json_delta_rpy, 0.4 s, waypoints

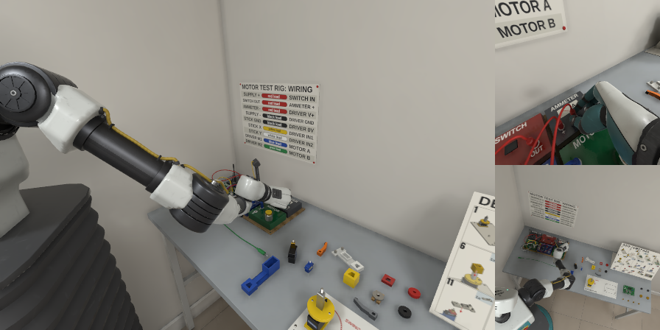R 328 -699 57, 63 -19 -75, -29 -96 0, 0, tips 15 35 124, 16 55 125, 7 43 68, -9 40 60, -21 40 55. Base. Camera -463 -476 580, 91 -11 -41, -15 -99 -7

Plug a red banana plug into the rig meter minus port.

{"arm": {"position": {"x": -2.1, "y": 0.9, "z": -15.2}, "rotation": {"roll": 0.3, "pitch": 0.2, "yaw": -0.1}, "thumb": {"thumb_x": 3.7, "thumb_y": 29.0, "thumb_z": -13.3}, "index": {"index_x": 5.8, "index_y": -27.8, "index_z": -15.4}, "middle": {"middle_x": 0.0, "middle_y": 0.1, "middle_z": -4.3}, "ring": {"ring_x": -1.0, "ring_y": 1.0, "ring_z": -3.5}, "little": {"little_x": -0.2, "little_y": 1.4, "little_z": -3.1}}, "base": {"forward": 0.2, "left": -0.1, "turn_left": 0.0}}
